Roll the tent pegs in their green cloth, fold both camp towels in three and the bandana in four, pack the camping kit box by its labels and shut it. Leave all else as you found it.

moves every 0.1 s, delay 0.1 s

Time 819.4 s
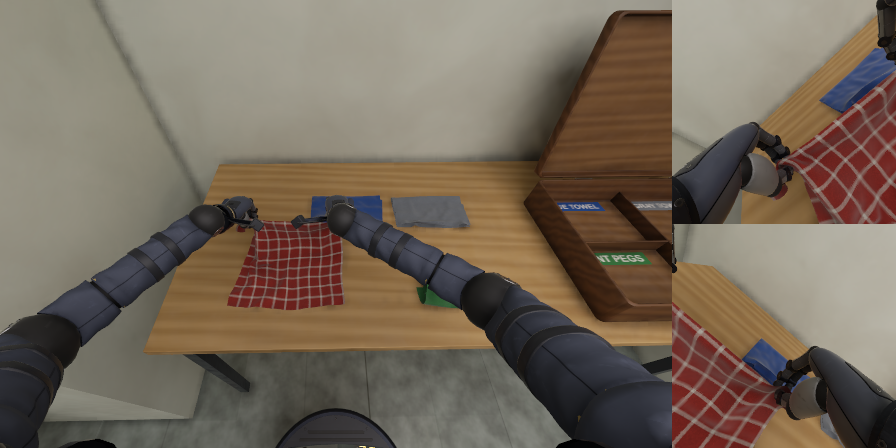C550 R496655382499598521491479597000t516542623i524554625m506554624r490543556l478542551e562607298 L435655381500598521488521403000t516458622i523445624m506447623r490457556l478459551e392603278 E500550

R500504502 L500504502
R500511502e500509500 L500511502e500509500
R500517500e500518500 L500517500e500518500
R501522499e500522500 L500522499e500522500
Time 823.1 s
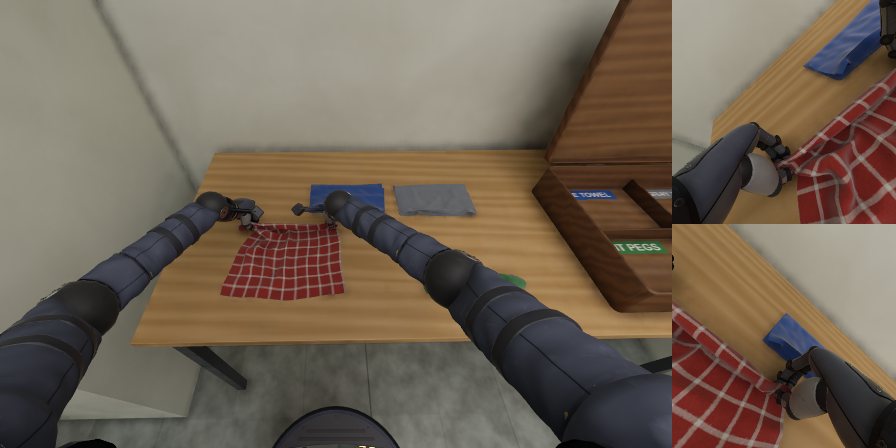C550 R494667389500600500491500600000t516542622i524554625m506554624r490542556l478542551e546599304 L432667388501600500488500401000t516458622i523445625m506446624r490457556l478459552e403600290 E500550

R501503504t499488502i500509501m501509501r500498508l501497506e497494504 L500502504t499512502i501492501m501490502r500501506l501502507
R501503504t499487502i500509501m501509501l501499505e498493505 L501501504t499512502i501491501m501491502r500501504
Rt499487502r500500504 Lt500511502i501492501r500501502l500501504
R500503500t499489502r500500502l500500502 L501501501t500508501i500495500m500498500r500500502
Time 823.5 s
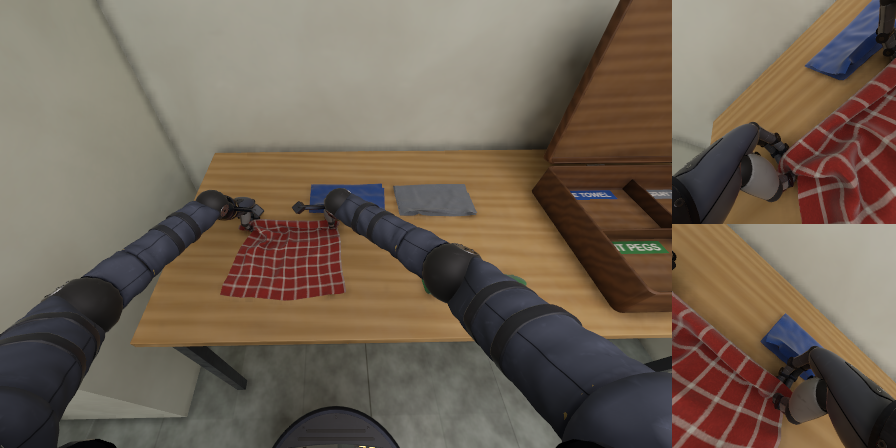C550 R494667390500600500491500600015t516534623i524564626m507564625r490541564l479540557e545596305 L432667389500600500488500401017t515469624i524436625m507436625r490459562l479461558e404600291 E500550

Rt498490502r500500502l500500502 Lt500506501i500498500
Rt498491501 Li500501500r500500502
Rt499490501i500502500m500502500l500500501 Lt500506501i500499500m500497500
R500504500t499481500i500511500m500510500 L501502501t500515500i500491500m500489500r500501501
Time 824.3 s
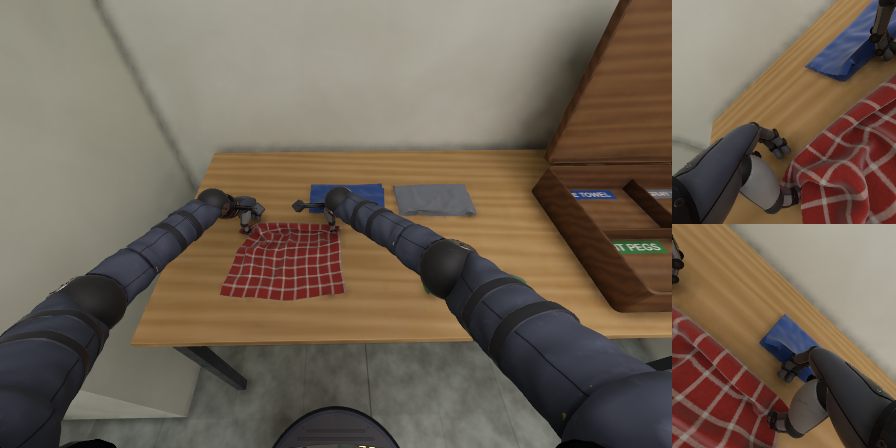C550 R494667392500600499491501600051t514510623i524575626m507575625r490541566l478539559e543594306 L432668390500600500488500401048t515489624i524427625m506426625r490460566l479461559e405600292 E500550

Rt501498501 Lt500499500
R499502500t501501501 L500501501t500497500i500497500
Rt501503501 Lt500496500m500498500
Rt501505501 Lt500495501m500498501
R499492501t501506501e508496504 L499491501t499495501
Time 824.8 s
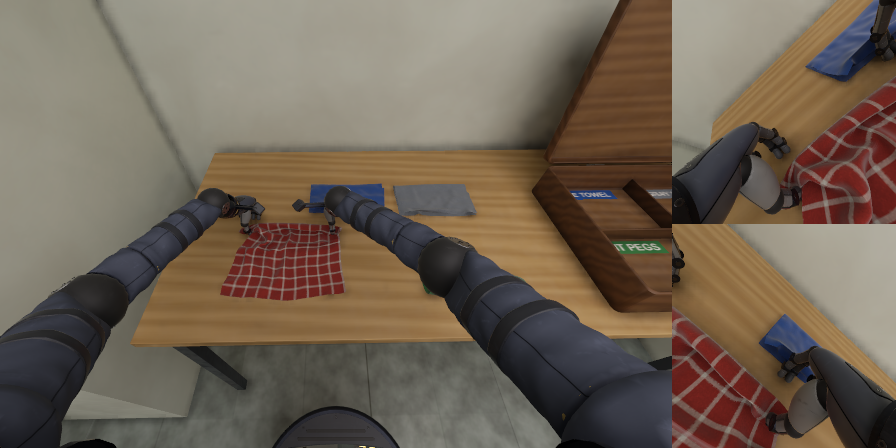C550 R494667392500600499491501600050t515510624i524575626m507575625r490541566l478539559e543594306 L432667391500600500488500401047t516487624i524424625m506425625r490460566l479461559e405600293 E500550

R499479501t501507500e517491507 L498477500t499495501
R500476490502500500500t500505500e530496505 L497475491502499500500i500501500
R500483474505501500500t500503500e539506498 L498483475504497500500m500501499
R501489465506502501500 L497489465506496500500
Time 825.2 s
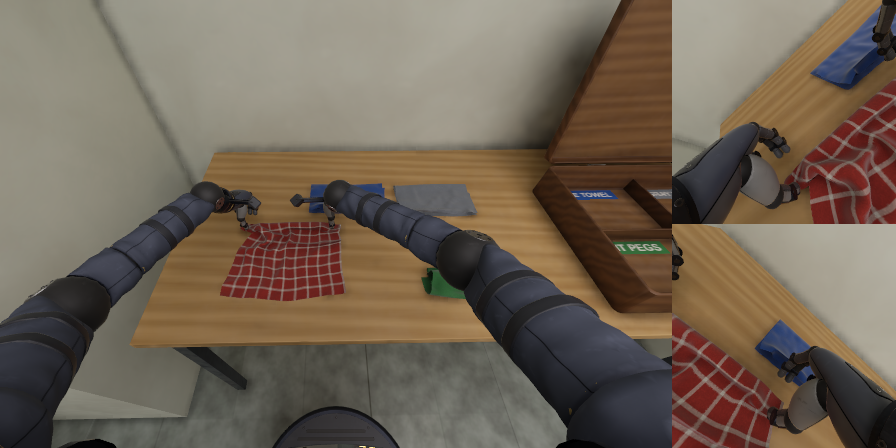C550 R494659386500600503492497600043t515517625i524575626m507575625r490541566l478539559e555593307 L431659385500600503490503401043t515482625i524425625m507424626r490460566l479461559e397599286 E500550

R500490463506502501500 L497490463506496499500
R500491464506501500500 L498491464506496499500
R500493465505501500500 L498492466506497499500
R501498465505501500500 L497498465505497499500e480499470
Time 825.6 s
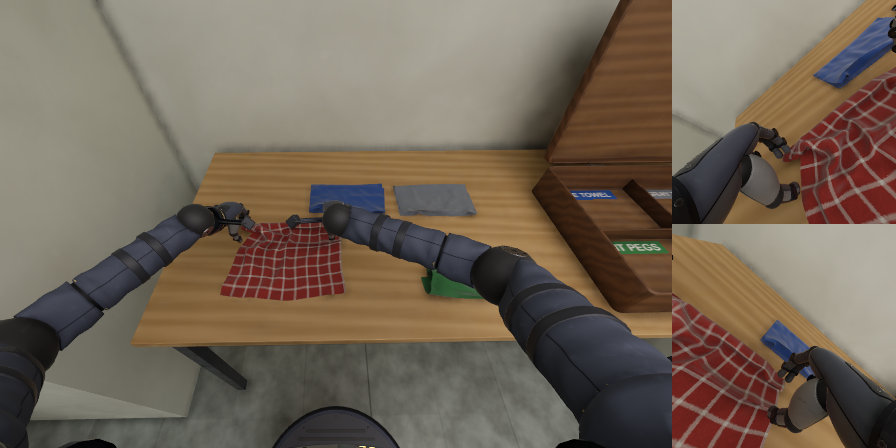C550 R494655371500599512494488599043t515518625i524575626m507575625r490541566l478539559e568599303 L430655370501599513496513401042t515482625i524425625m507425625r490460566l479461559e386601271 E500550

R502505463505501500500 L497505463504497500500
R502509461504502500500 L498509463504498500500
R502510462504502500500 L498510463504498500500
R503510463504501500500 L498511463504498500500
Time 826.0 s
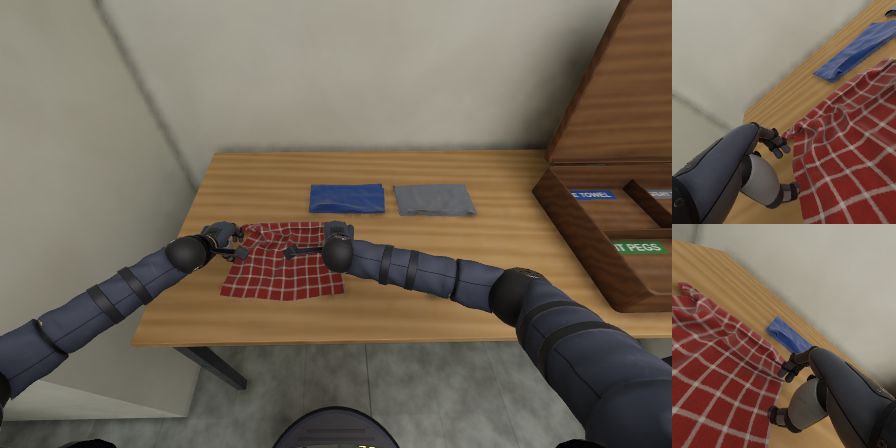C550 R495658355500598520497480598043t515518625i524575626m507575625r490541566l478539559e574606296 L429658354500598520500520402042t515482625i524425625m507425625r490460566l479461559e379601258 E500550

R502511462504501500500 L498511463504498500500
R502507473503501500500 L499507474503499500500
R500503489 L500503489
hold
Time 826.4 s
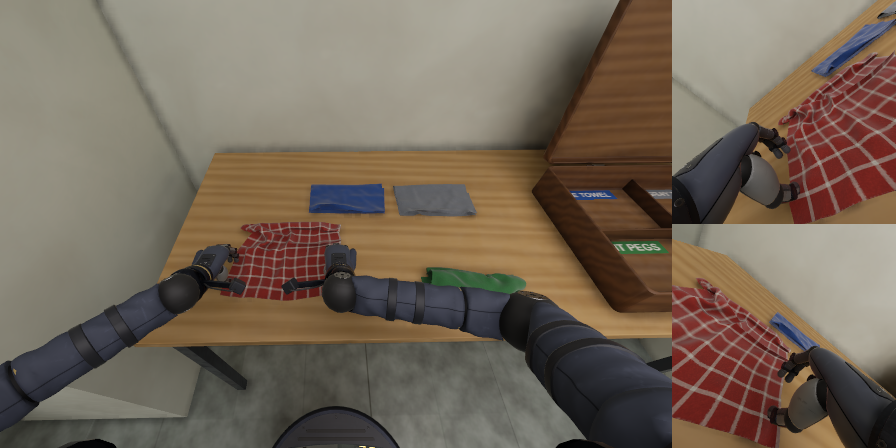C550 R496660345500597524498476597043t515518625i524575626m507575625r490541566l478539559e576611291 L428661344500597524501524403042t515482625i524425625m507425625r490460566l479461559e377601249 E500550

hold
L500500501
hold
hold
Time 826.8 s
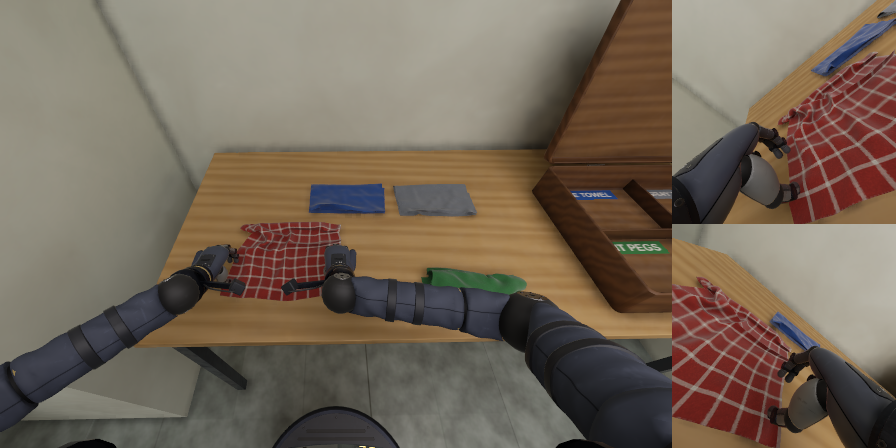C550 R496661344500597524498476597043t515518625i524575626m507575625r490541566l478539559e576611291 L428661344500597524501524403042t515482625i524425625m507425625r490460566l479461559e377601248 E500550

L501500500
L501500500
hold
hold
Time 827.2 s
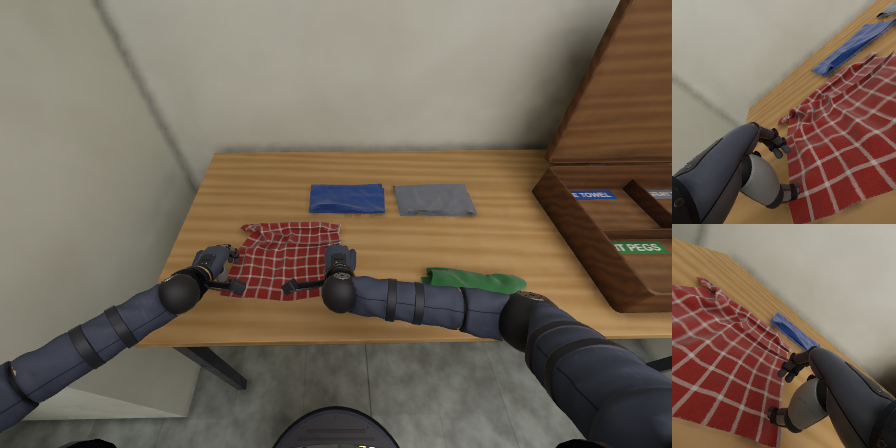C550 R496661344500597524498476597043t515518625i524575626m507575625r490541566l478539559e576611291 L428661344500597524501524403042t515482625i524425625m507425625r490460566l479461559e377601248 E500550

R500503507 L500503506
R499506514 L501506513
R499507518e494496506 L501507516
R499507516e494496506 L501507514
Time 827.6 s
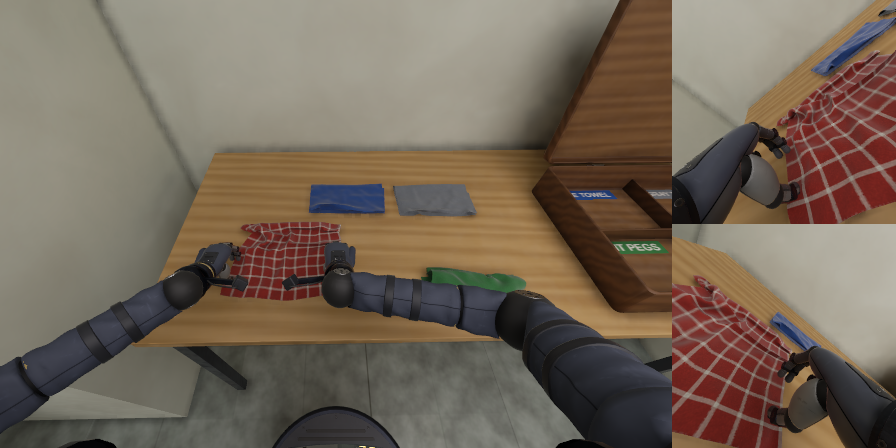C550 R496663349500597524498476597043t515518625i524575626m507575625r490541566l478539559e574610292 L428663348500597524501524403042t515482625i524425625m507425625r490460566l479461559e379604251 E500550

R499509509e496500502 L501509508
R500510502e497503499 L501510502
R500507499 L500507499
hold
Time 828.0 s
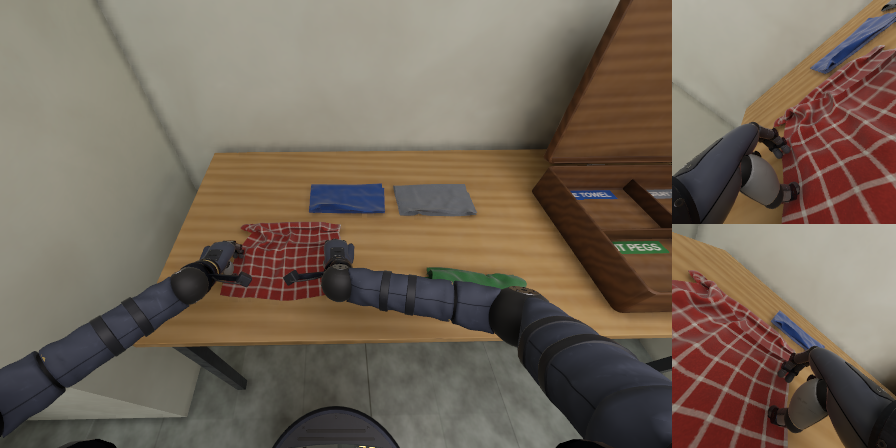C550 R495666352500597524498476597041t515519625i524575626m507575625r490541566l478539559e573610293 L429666351500597524501524403041t514481625i524425625m507425625r490460566l479461559e381605253 E500550

Rt500499500
Rt500498500 Lt501502499
hold
Lt501502500 B491500500
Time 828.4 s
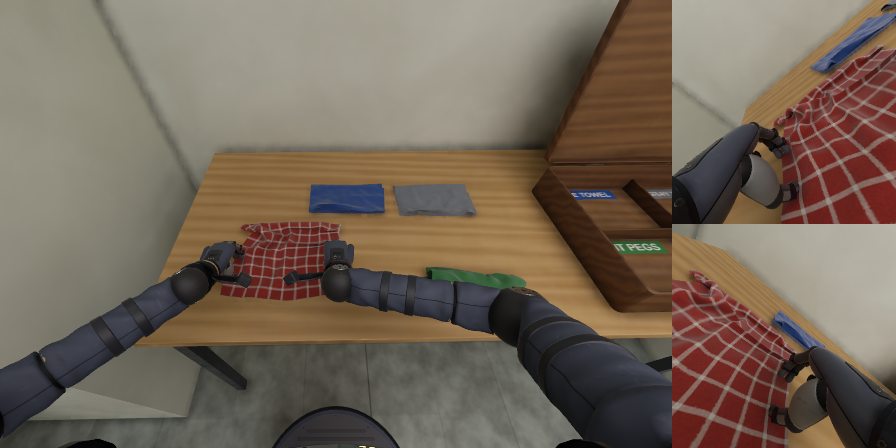C550 R495666352499597524498476597041t515520624i524575626m507575625r490541566l478539559e573610293 L428666350500597524501524403041t515481624i524425625m507425625r490460566l479461559e381605253 E500550

Rt500497500 B476500500
Lt501504501 B461500500
Rt500491501 Lt501508501 B454500500
Rt500489501 Lt500509501 B455500500
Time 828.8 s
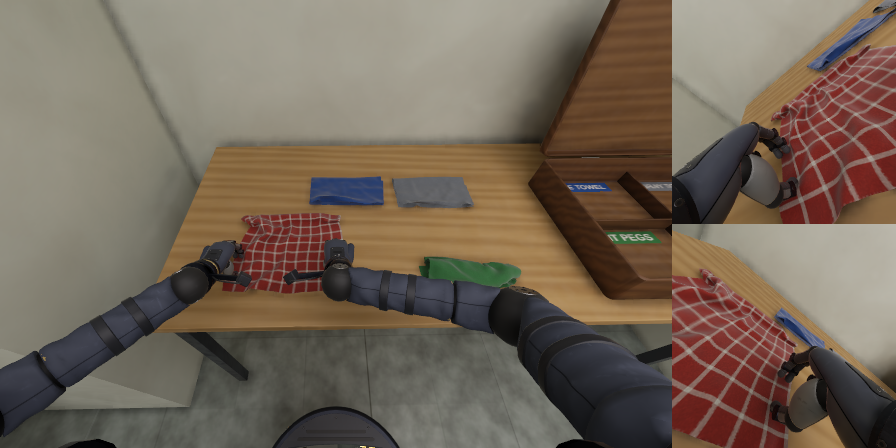C550 R495666352500597524498476597038t515522623i524575626m507575625r490541566l478539559e573610293 L428666350500597524501524403039t516478624i524425625m507425625r490460566l479461559e381605253 E500550

Rt500491501 Lt500508501 B464500500
Rt500493501 B479500500
Lt499504501
hold
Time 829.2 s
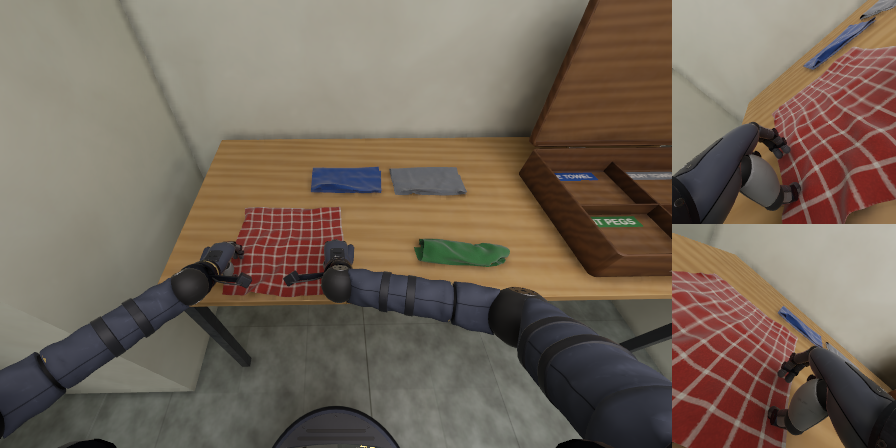C550 R495665353500597524498476597044t515517624i524575626m507575625r490541566l478539559e573610294 L429666351500597524501524403044t515484624i524425625m507425625r490460566l479461559e381606253 E500550

Rt501496501
Rt501499501 Lt500499500
hold
R501505501t501500500 Lt500498500
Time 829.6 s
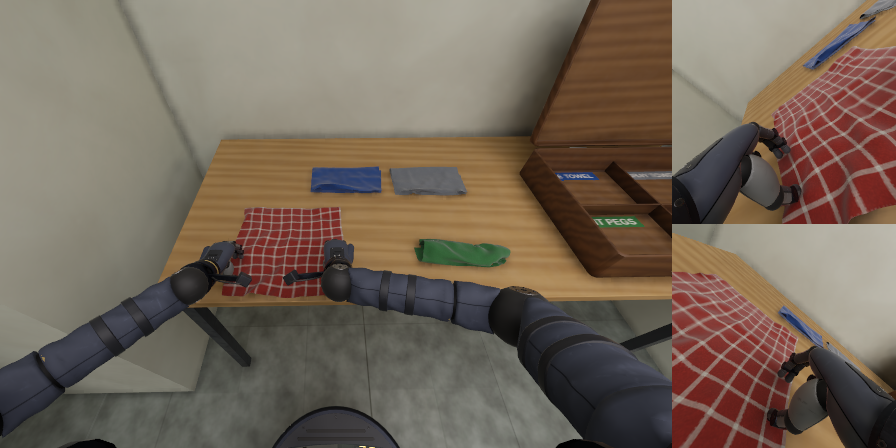C550 R495665352499597524498476597045t515516625i524575626m507575625r490541566l478539559e573610293 L429665351500597524501524403045t515485625i524425625m507425625r490460566l479461559e381605253 E500550

hold
Rt501500500 Lt500497500
Rt501501500
Lt500496500
R500501498500500500500t501502500 L500501498500500500500
R500501491 L500502492
R500502486t501501500 L500502487t500498499
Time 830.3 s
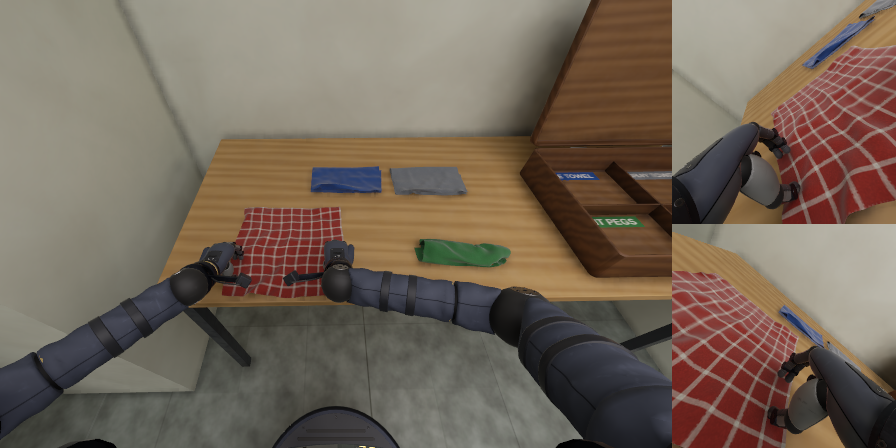C550 R495665350499597523498477597042t515519624i524575626m507575625r490541566l478539559e573610292 L429666348500597523501523403040t515480624i524425625m507425625r490460566l479461559e380605251 E500550

R500502483 L500501483
R500502482 L500501483t499503500
R501502483 L500501484
R501503483t500497501 L501502485t499503500
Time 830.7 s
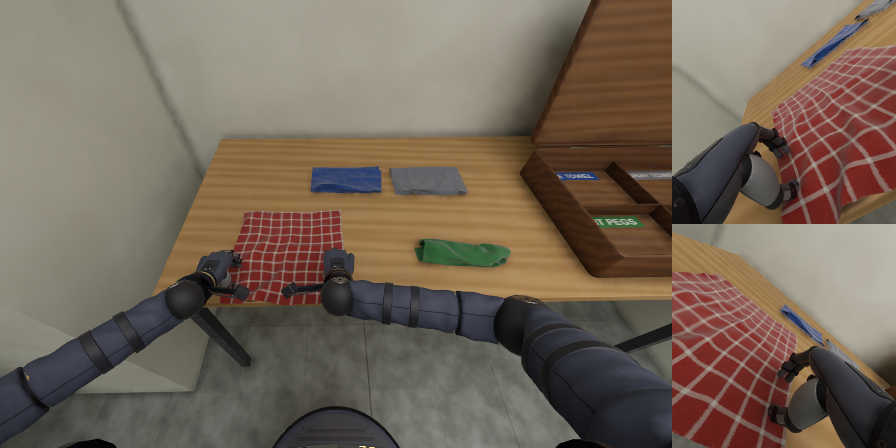C550 R495666343499597524498476597040t516521624i524575626m507575625r490541566l478539559e575612289 L429666341500597524501524403039t515479624i524425625m507425625r490460566l479461559e379604246 E500550

R501503483e503503496 L501502485500499500500t500504501
R501503486t499495501 L500502487t500505501
Rt499493501 Lt500506501
R500503498t499492500 Lt500506501
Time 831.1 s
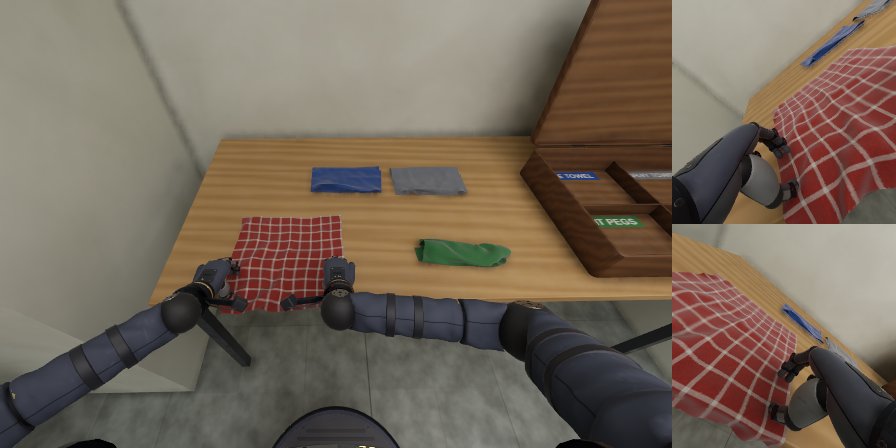C550 R495666338499597524498476597038t516522624i524575626m507575625r490541566l478539559e576613288 L429666337500597524502524403039t515479624i524425625m507425625r490460566l479461559e377603243 E500550

Rt499492500 Lt500507501
Rt499491500
Rt499491501 Lt500507501
Rt499491501
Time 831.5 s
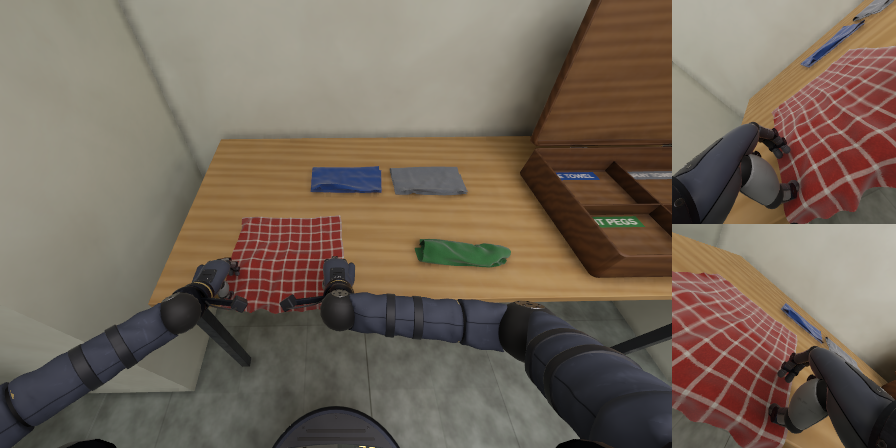C550 R495666338499597524498476597040t515520624i524575626m507575625r490541566l478539559e576613288 L429666337500597524502524403040t515480624i524425625m507425625r490460566l479461559e377603243 E500550

Rt499491501
Lt500508500
Rt499488500i500503499m499504500 Lt500511500i500497500m500497500
R501497501t499479499i500511499m499511500 L500497501t500521499i500489500m500489500
